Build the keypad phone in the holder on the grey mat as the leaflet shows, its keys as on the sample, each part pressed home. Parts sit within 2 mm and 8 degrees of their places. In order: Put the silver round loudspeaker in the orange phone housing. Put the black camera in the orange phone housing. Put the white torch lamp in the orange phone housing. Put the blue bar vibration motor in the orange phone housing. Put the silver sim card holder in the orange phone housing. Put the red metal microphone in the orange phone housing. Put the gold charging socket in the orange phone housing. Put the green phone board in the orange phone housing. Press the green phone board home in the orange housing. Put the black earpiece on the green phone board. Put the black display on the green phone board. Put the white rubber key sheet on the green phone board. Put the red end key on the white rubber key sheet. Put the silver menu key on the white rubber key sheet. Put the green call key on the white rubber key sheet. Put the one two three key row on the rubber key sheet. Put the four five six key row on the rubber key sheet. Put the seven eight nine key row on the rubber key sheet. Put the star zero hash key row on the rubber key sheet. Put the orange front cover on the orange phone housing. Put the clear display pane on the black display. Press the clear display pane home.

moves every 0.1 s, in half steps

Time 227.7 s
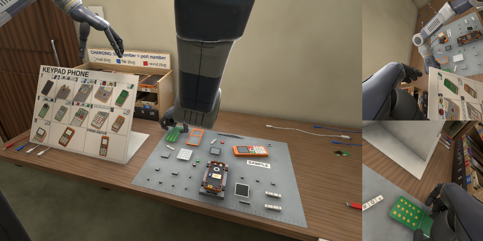C529 R491613427500600500405500532030t516516607i516578608m506544575r490540566l478540559e506545348 L434533418501600500401501486096t515512623i521394624m504394625r487393622l472396602e356523377

R500514494
R502514496
R501508499500500500500
hold
hold
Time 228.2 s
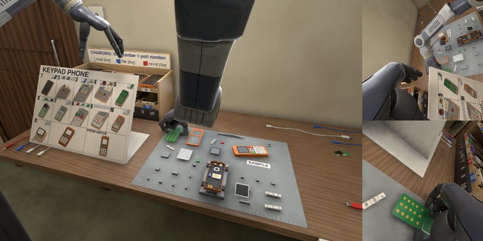C529 R491616427500600500405500532030t516516607i516578608m506544575r490540566l478540559e506545349 L434533418501600500401501486096t515512623i521394624m504394625r487393622l472396602e356523377

hold
Rt500505500i500495500
hold
Ri501495500
Rt501504500i501495500
Rt500501499i500498499m500500499r500500499
Rt500503498i500496498m500500497r500500497l501500498
hold
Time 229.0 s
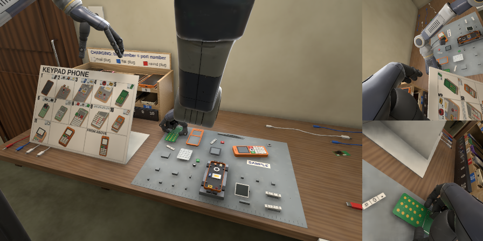C529 R491616427500600500405500532024t516519607i516573608m506544574r490540565l478540559e506545349 L434533418501600500401501486096t515512623i521394624m504394625r487393622l472396602e356523377

Rt500504499m500500497r500500497l501500497
Ri501495499m500500497r500500497
hold
Rm500500497r500500497l500500498
R500494497
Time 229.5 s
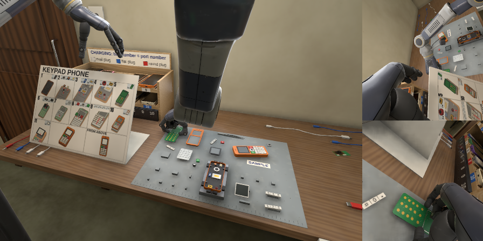C529 R491616427500600500405500532024t516520607i517573608m506544569r490540561l479540555e506545349 L434533418501600500401501486096t515512623i521394624m504394625r487393622l472396602e356523377

R501488499m500500497r500501497l500501498
R505476493
R510462484i500496499m500500497l500501498
R518456463
R531458438t500504499i500495499m500501498r499501499
